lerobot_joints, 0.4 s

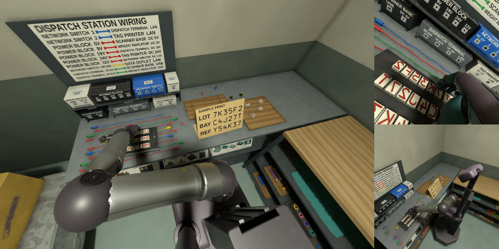R joints -85 59 -53 102 44 15 25, 478 340 72, 2 4 -100, 99 -10 1, 88, tips 15 -5 125, 21 98 126, 4 98 125, -12 99 121, -27 95 107. Torso joints 758. Base. Camera 9 141 771, 54 -19 -82, -32 -95 1
{"j1.pos": -85.4, "j2.pos": 58.9, "j3.pos": -52.9, "j4.pos": 102.2, "j5.pos": 44.3, "j6.pos": 14.9, "j7.pos": 24.9, "grip.pos": 91, "thumb_x.pos": 14.7, "thumb_y.pos": -4.5, "thumb_z.pos": 125.0, "index_x.pos": 20.7, "index_y.pos": 97.8, "index_z.pos": 125.7, "middle_x.pos": 4.2, "middle_y.pos": 98.3, "middle_z.pos": 125.4, "ring_x.pos": -12.3, "ring_y.pos": 98.9, "ring_z.pos": 121.5, "little_x.pos": -27.4, "little_y.pos": 95.4, "little_z.pos": 106.7, "t1.pos": 758.2, "forward.pos": 0.0, "left.pos": 0.0, "turn_left.pos": 0.0}

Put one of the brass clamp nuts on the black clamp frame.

{"j1.pos": -85.7, "j2.pos": 59.4, "j3.pos": -53.1, "j4.pos": 101.8, "j5.pos": 44.3, "j6.pos": 15.3, "j7.pos": 25.3, "grip.pos": 91, "thumb_x.pos": 14.6, "thumb_y.pos": -3.6, "thumb_z.pos": 124.9, "index_x.pos": 20.6, "index_y.pos": 97.8, "index_z.pos": 125.7, "middle_x.pos": 4.2, "middle_y.pos": 97.9, "middle_z.pos": 125.4, "ring_x.pos": -12.3, "ring_y.pos": 99.1, "ring_z.pos": 121.5, "little_x.pos": -28.1, "little_y.pos": 98.1, "little_z.pos": 105.1, "t1.pos": 758.2, "forward.pos": -6.6, "left.pos": -86.1, "turn_left.pos": 0.0}
